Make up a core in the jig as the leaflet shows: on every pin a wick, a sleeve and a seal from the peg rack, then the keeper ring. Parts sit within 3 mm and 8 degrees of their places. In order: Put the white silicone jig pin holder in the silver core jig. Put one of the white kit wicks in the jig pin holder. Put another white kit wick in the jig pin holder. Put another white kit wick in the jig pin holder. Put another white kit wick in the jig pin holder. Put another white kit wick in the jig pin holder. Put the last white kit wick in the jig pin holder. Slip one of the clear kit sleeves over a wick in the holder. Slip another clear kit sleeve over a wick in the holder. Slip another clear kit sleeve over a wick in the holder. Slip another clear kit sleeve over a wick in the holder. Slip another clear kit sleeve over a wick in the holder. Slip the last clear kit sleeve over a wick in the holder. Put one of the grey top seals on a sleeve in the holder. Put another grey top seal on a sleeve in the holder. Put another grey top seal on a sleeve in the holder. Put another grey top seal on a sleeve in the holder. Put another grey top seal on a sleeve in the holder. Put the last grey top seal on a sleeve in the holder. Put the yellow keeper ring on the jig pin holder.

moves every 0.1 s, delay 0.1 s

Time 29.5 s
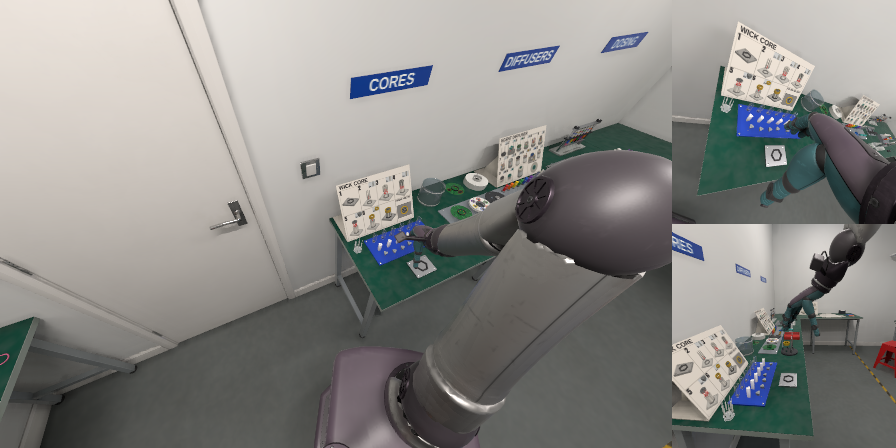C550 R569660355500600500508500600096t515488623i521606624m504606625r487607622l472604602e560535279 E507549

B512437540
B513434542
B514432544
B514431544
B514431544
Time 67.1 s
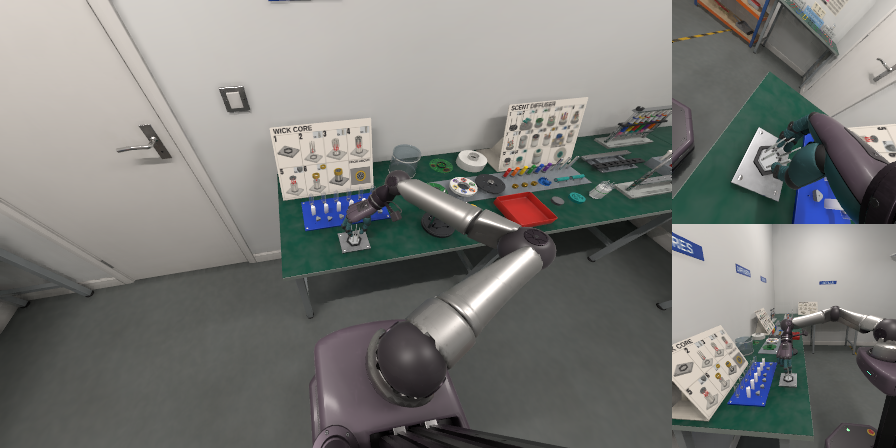C552 R518667372498600497401498487023t515527624i524565625m506565625r490542559l478540554e604607315 E491552

R500502498
R500499499
hold
hold
R499499499
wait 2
R499498499
R499497499
hold
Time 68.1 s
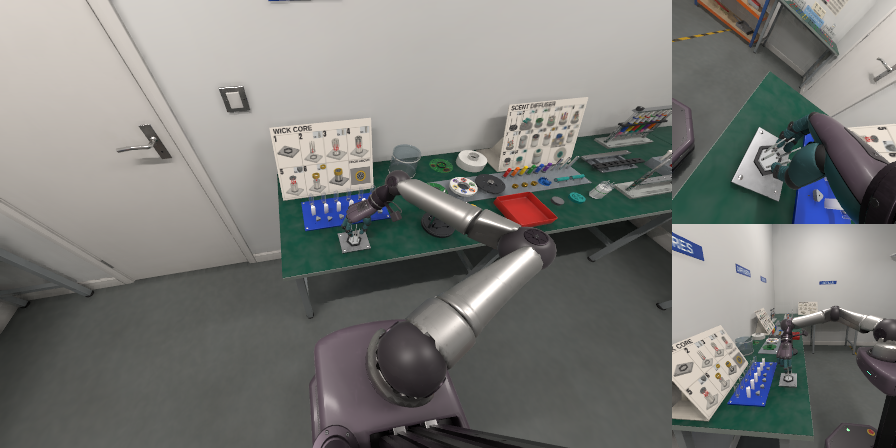C552 R518667372498600497401498487023t516527624i524565625m506565625r490542559l478540554e604606315 E491552

R499497499
Rt500504499
hold
hold
Rm500499500r500500501l501500501
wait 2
Rt500502500i500499500
Rt500499500i500499500m500500499r500500499l500500499
Rt500498500i500502500m500502500
Rt500496500i500505500m500505500
Rt500493500i500510500m500509501r500499501l500500501
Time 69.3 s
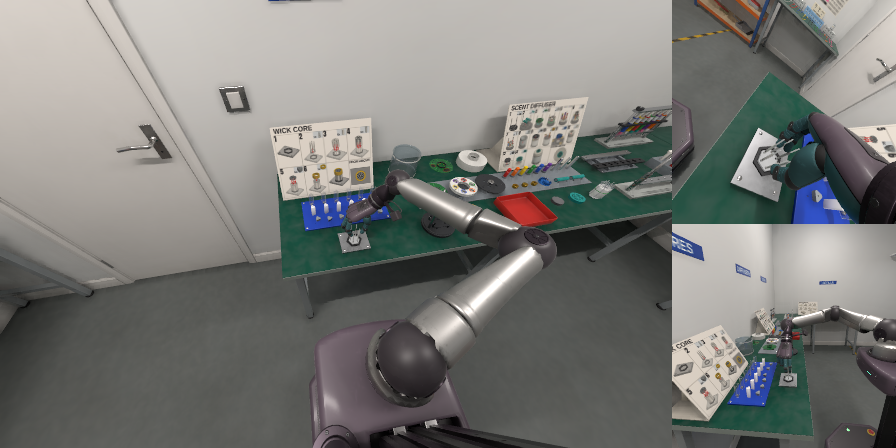C552 R518666372498600497401498487028t515524624i524566625m506567625r490542560l479540554e604606315 E491552

Rt500495500i500509500m500510500r500500502l500499502
Rt500498500m500506500r500500503l500498503
Ri500501500m500501500r499501503
R500498499r500500502l500500502
R500494498r500500502
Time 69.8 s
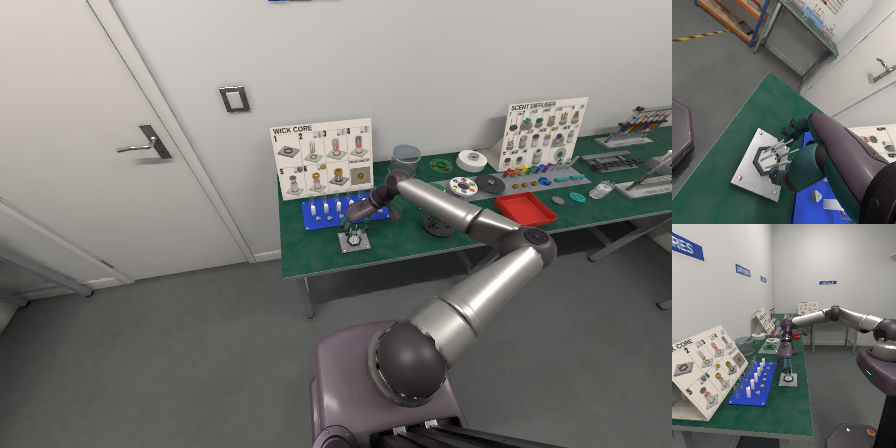C552 R518666372498600497401498487040t515519624i524575625m507575625r490542563l478538557e604606315 E491552

R500489498l501500502
R499484499
R499480499r500499501l500500501
R500478500
R501480499r500499501
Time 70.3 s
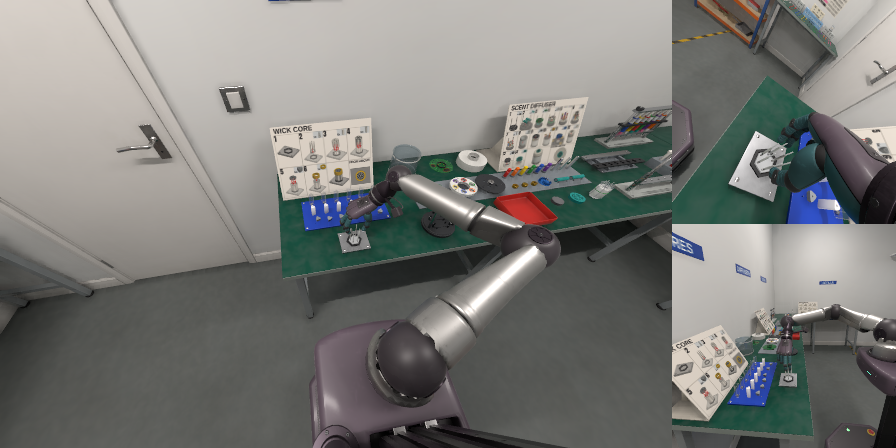C552 R518661372498600497401498487040t515519624i524574625m506575625r490541565l479539559e603603314 E491552

R501483499
R501487499
R501491499
hold
hold
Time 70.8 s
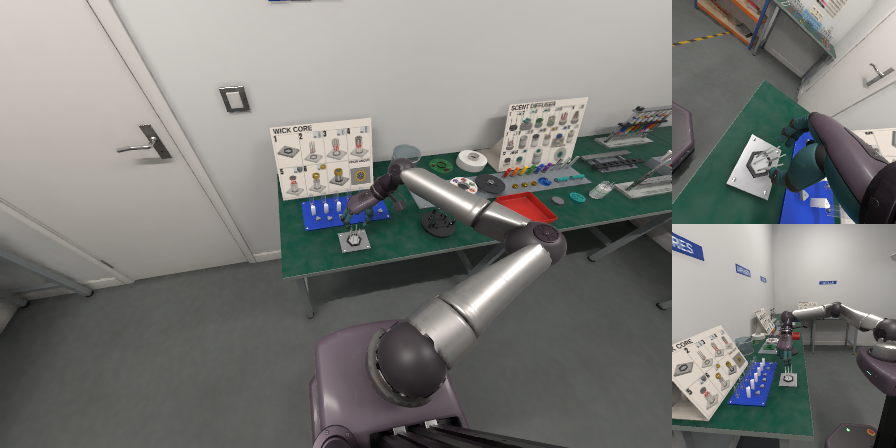C552 R518656372498600497401498487040t515519624i524574625m506575625r490540566l479539559e603600314 E491552

hold
hold
R494499504t500505500i500495500m500495500
R487498509500498500500
R478497516500492500500t500505500i500495500m500495500e479506528
R471497521501485500500t500504499m500498499e469508539
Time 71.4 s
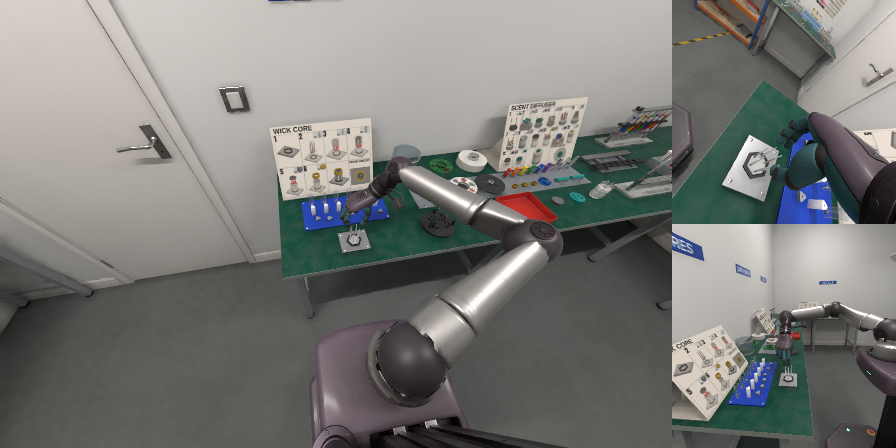C552 R515655375498600497401498485031t516524624i524569625m506570625r490540566l479539559e601600317 E491552

R466497524501481500500t499500500i500499500m499500500e461510545
R464498525501478499500t500504499i500498499m500498499r500500499e455509546
R464499525501478499500t500498501i500499500m500501501r500500501
R464499526501477500500t500503500i500498500m500499500r500500499
R463499528502477500500t500499500i500501500r500500501
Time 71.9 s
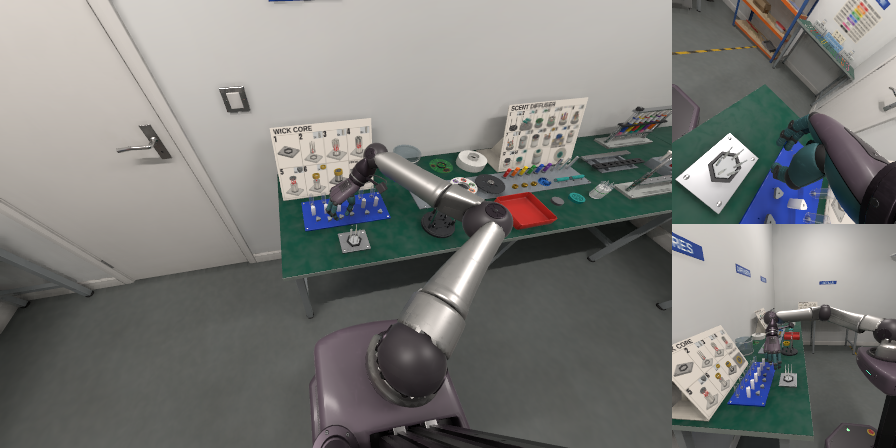C552 R502655385499600498410498457027t515526624i524567625m506569625r490540566l479539559e584604335 E491552

R461500530502477500500i500501500
R457503531502478499500
R455507531501478499500
R456511531501478499500
R460514529501478500500
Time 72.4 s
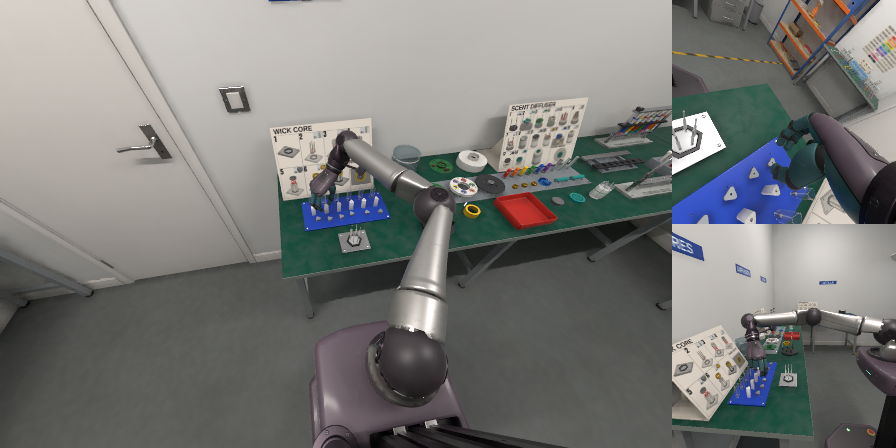C552 R486657398500600499427499432027t515526624i524568625m506568625r490540566l479539559e555607349 E491552

R468516524501480500500
R477517517501484500500
R488520509501490500500
R496522504
R500522501
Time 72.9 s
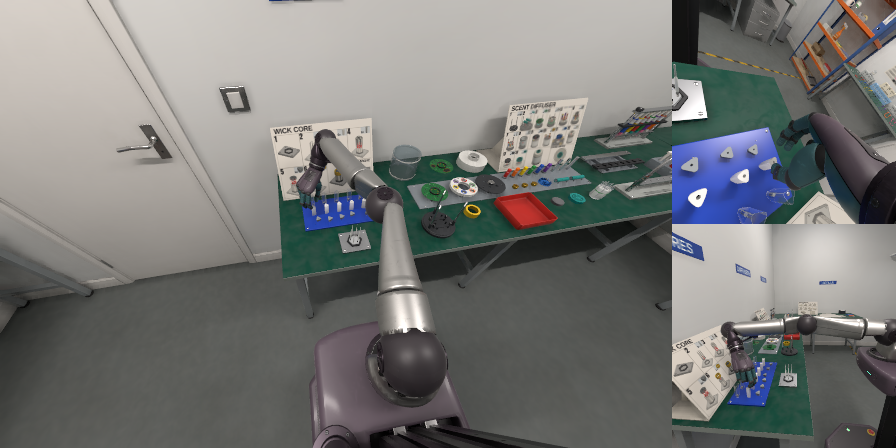C552 R477664405500600500442499418027t515526624i524568625m506568625r490540566l479539559e531611352 E491552

R501520499
R501514499
R501508499
R501504500
hold
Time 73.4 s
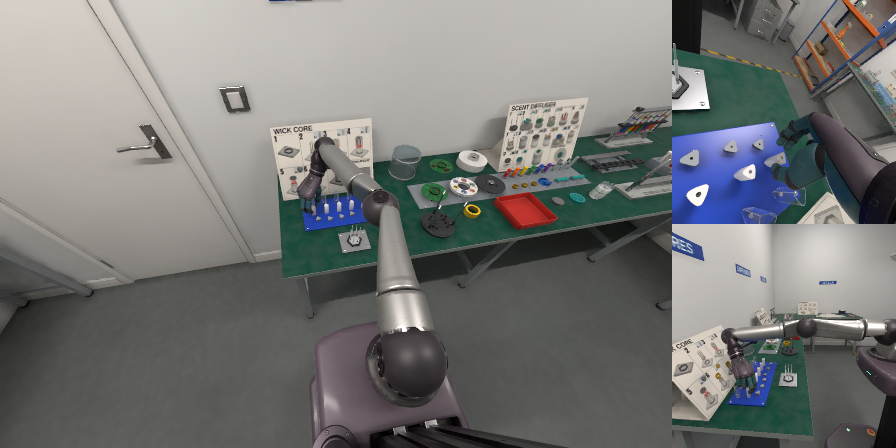C552 R477670405500600500442500418027t515526624i524568625m506568625r490540566l479539559e530614352 E491552

hold
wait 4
R502499498
hold
hold
hold
